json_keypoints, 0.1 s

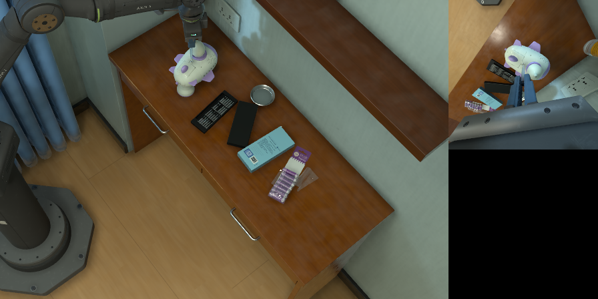R 369 -599 226, 0 1 -100, 97 25 0, 7. Camera -712 -754 1701, 45 1 -89, 11 -99 4
{"arm": {"points": [369.9, -599.8, 346.4, 356.1, -602.6, 226.5, 382.4, -595.7, 226.4]}}

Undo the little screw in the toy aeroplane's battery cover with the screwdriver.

{"arm": {"points": [369.5, -599.4, 350.0, 359.7, -601.0, 230.0, 379.5, -598.1, 230.0]}}
